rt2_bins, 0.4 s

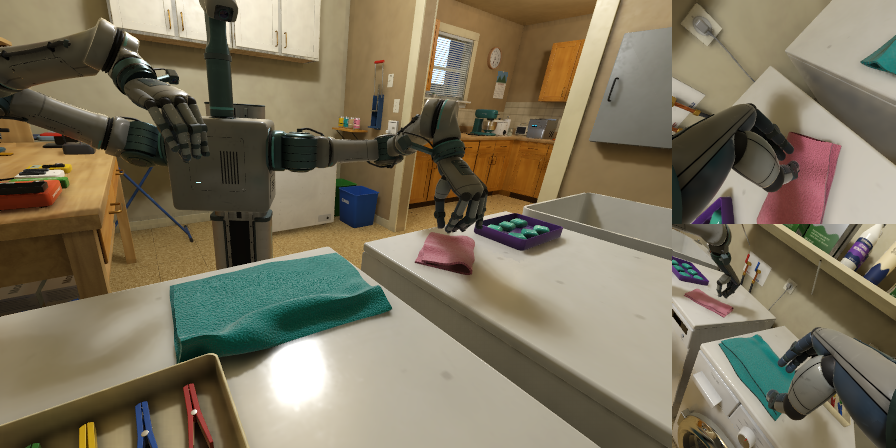R 389 41 203, 8 28 -96, 61 75 27, 36, tips 15 22 122, 21 73 123, 4 73 123, -13 74 120, -28 75 108. L 382 525 77, -7 -3 -100, -92 -38 8, 9, tips 16 -29 122, 21 -52 120, 4 -52 121, -13 -58 119, -28 -82 106. Camera 936 249 284, -93 8 -35, 6 100 5

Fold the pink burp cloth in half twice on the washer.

0 128 128 128 128 128 128 155 128 128 128 128 128 128 128 128 128 128 128 128 128 128 128 116 137 129 132 121 35 233 128 128 128 128 128 128 128 128 128 128 128 128 128 128 128
